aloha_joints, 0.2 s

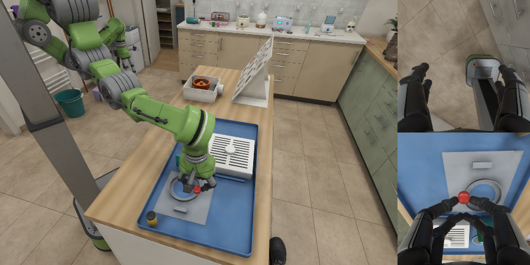R joints 85 7 57 39 138 138 -80, 161 -663 74, 16 10 -98, -57 82 -1, 18, tips 18 -16 146, 18 18 146, -18 4 146, -18 -7 146. L joints 14 -35 59 89 62 -150 138, 373 268 56, 0 0 -100, 0 -100 0, 126, tips 18 74 147, 18 -74 147, -18 -74 147, -18 74 147. Torso joints 790. Base. Camera -90 -942 581, 51 58 -64, 76 -65 1
[0.237, -0.606, 1.029, 1.558, 1.075, -2.615, 2.410, 1.00, 0.018, 0.074, 0.147, 0.018, -0.074, 0.147, -0.018, -0.074, 0.147, -0.018, 0.074, 0.147, 1.491, 0.120, 1.000, 0.673, 2.410, 2.404, -1.398, 0.14, 0.018, -0.016, 0.146, 0.018, 0.018, 0.146, -0.018, 0.004, 0.146, -0.018, -0.007, 0.146, 0.790, 0.000, 0.000, 0.000]

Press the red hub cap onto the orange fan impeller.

[0.236, -0.607, 1.030, 1.557, 1.077, -2.615, 2.411, 1.00, 0.018, 0.074, 0.147, 0.018, -0.074, 0.147, -0.018, -0.074, 0.147, -0.018, 0.074, 0.147, 1.406, -0.054, 1.172, 0.742, 2.330, 2.534, -1.396, 0.03, 0.018, -0.007, 0.143, 0.018, 0.005, 0.142, -0.018, -0.008, 0.140, -0.018, 0.005, 0.141, 0.790, 0.000, 0.000, 0.000]
